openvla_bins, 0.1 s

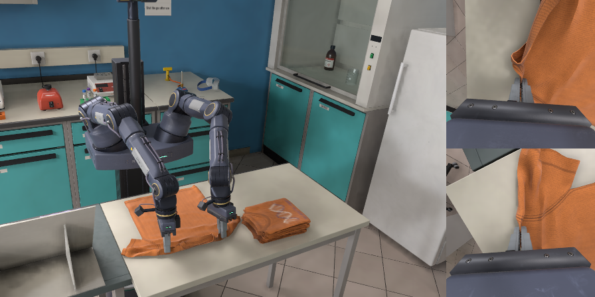R -190 338 1295, -2 96 28, -28 -27 92, 3. L -2 309 1386, 4 95 31, -63 -22 75, 3. Base. Camera 898, 6 -90 -43

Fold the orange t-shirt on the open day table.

128 128 128 128 128 128 1 128 128 128 128 128 128 10 128 128 128
